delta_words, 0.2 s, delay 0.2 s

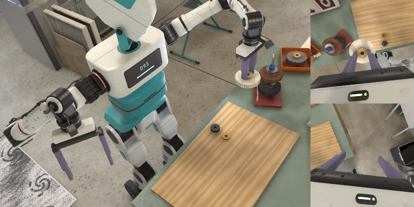R -345 827 520, 11 94 -32, -95 0 -32, 128. L 260 906 972, -1 100 0, -73 -1 -69, 40. Camera 1166, -11 72 68, 99 15 0

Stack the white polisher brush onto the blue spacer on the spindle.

R right 0 L right 34 up 70 away 26 tipaway 0 close 8
